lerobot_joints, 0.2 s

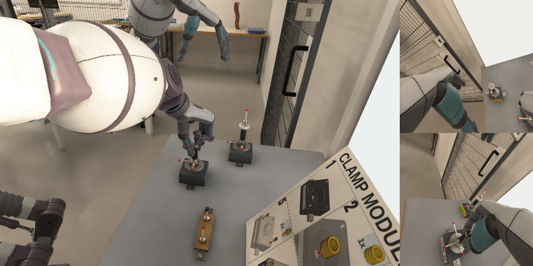R joints -18 129 51 121 74 -45 55, 714 -156 111, 0 0 -100, 93 38 0, 2, tips 15 42 153, 28 73 155, 9 56 88. L joints 120 21 -48 101 51 -115 56, 774 14 334, 0 0 -100, -100 0 0, 119, tips 21 14 152, 30 -130 154, 6 -130 154. Torso joints 287. Base. Camera 582 -694 496, 22 83 -52, 97 -24 3
{"right_j1.pos": -17.7, "right_j2.pos": 129.2, "right_j3.pos": 50.6, "right_j4.pos": 120.7, "right_j5.pos": 73.5, "right_j6.pos": -44.8, "right_j7.pos": 54.9, "right_grip.pos": 1, "right_thumb_x.pos": 15.5, "right_thumb_y.pos": 42.2, "right_thumb_z.pos": 153.2, "right_index_x.pos": 28.0, "right_index_y.pos": 72.9, "right_index_z.pos": 155.3, "right_middle_x.pos": 8.9, "right_middle_y.pos": 55.6, "right_middle_z.pos": 88.0, "left_j1.pos": 120.1, "left_j2.pos": 21.1, "left_j3.pos": -48.3, "left_j4.pos": 100.5, "left_j5.pos": 51.5, "left_j6.pos": -114.7, "left_j7.pos": 55.7, "left_grip.pos": 100, "left_thumb_x.pos": 21.4, "left_thumb_y.pos": 13.5, "left_thumb_z.pos": 151.9, "left_index_x.pos": 29.9, "left_index_y.pos": -129.6, "left_index_z.pos": 153.6, "left_middle_x.pos": 5.8, "left_middle_y.pos": -130.1, "left_middle_z.pos": 154.5, "t1.pos": 287.3, "forward.pos": 0.0, "left.pos": 0.0, "turn_left.pos": 0.0}

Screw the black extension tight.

{"right_j1.pos": -17.7, "right_j2.pos": 129.1, "right_j3.pos": 50.6, "right_j4.pos": 120.8, "right_j5.pos": 73.5, "right_j6.pos": -44.9, "right_j7.pos": 54.9, "right_grip.pos": 0, "right_thumb_x.pos": 24.8, "right_thumb_y.pos": 51.2, "right_thumb_z.pos": 150.2, "right_index_x.pos": 25.1, "right_index_y.pos": 63.9, "right_index_z.pos": 152.3, "right_middle_x.pos": 8.9, "right_middle_y.pos": 55.5, "right_middle_z.pos": 88.1, "left_j1.pos": 120.1, "left_j2.pos": 21.0, "left_j3.pos": -48.3, "left_j4.pos": 100.5, "left_j5.pos": 51.5, "left_j6.pos": -114.7, "left_j7.pos": 55.7, "left_grip.pos": 100, "left_thumb_x.pos": 21.4, "left_thumb_y.pos": 13.5, "left_thumb_z.pos": 151.9, "left_index_x.pos": 29.9, "left_index_y.pos": -129.6, "left_index_z.pos": 153.6, "left_middle_x.pos": 5.8, "left_middle_y.pos": -130.1, "left_middle_z.pos": 154.5, "t1.pos": 287.3, "forward.pos": -0.1, "left.pos": 0.1, "turn_left.pos": 0.0}
